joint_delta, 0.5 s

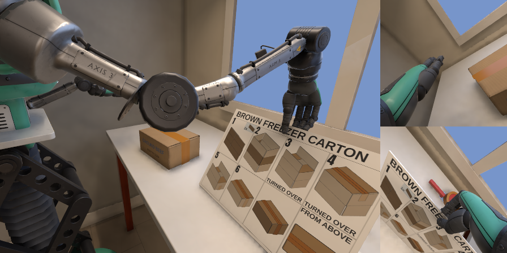R joints 49 31 2 65 28 -98 -20, 550 -449 254, -31 -3 -95, 94 10 -31, 0, tips 16 37 124, 21 52 126, 4 50 123, -12 46 121, -27 50 109. L joints -28 10 2 141 -1 -48 12, 398 235 201, 45 1 -89, -89 -5 -45, 30, tips 55 -104 74, 27 -143 96, 5 -154 102, -18 -145 97, -40 -123 85. Torso joints 378. Base. Camera 40 -648 435, 61 72 -34, 76 -64 1

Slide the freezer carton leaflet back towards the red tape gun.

R531508497523503455508507t500495500i499506500m500506500r500506500l500506500 L499500501501501501500501t500500500i500499500r500500500l500499499 B500500500
